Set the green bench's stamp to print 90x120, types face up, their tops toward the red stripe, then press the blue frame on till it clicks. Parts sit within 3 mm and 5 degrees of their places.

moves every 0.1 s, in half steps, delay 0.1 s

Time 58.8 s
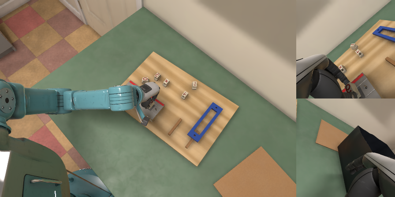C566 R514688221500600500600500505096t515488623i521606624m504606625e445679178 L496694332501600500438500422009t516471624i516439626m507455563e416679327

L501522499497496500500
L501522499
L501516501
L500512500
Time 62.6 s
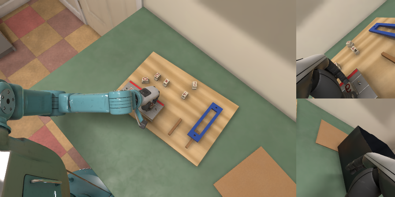C566 R514688221500600500600500505096t515488623i521606624m504606625e445679178 L496702333504600500435503424009t516470624i516438626m507455563e411680326

Lt500502500i500499500
Lt500502500i500499500
Lt500503500i500498500
Lt500506500i500494499m500500502
Lt499511500i500490499m500499504
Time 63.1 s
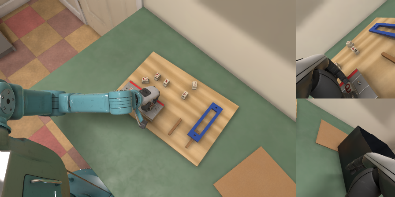C566 R514688221500600500600500505096t515488623i521606624m504606625e445679178 L496702333504600500435503424012t516472624i515435626m507455563e411680326

Lt499511500m500502507
Lt499510500i500496500m499502508
L500498500t499507500
L500482500t499505501i500501501m500500504
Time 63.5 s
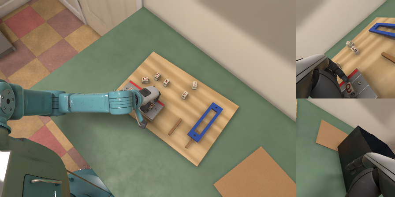C566 R514688221500600500600500505096t515488623i521606624m504606625e445679178 L496702333504600500436503424026t515483624i515426625m506457571e411680326

L500462503500502500500t500500501
L500450511500510500500t500495500i500501500
L499454524501518501500t501494500
L499468535500526503500
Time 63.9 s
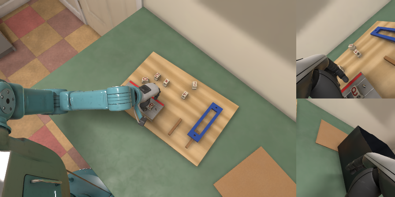C566 R514688221500600500600500505096t515488623i521606624m504606625e445679178 L496694334504600500432503427026t515483624i515427626m507457574e413678330

L498484542500532503500e478472551
L497494544500536500500t500499500
L497498544500536500500
L494500544499536501500
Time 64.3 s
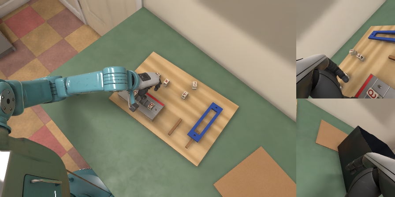C566 R514688221500600500600500505096t515488623i521606624m504606625e445679178 L496691342502600500418502442023t515480624i515427625m507457574e409674338

L494500544499536501500
L492500543500536500500
L489500543500536500500
L488500541500536500500
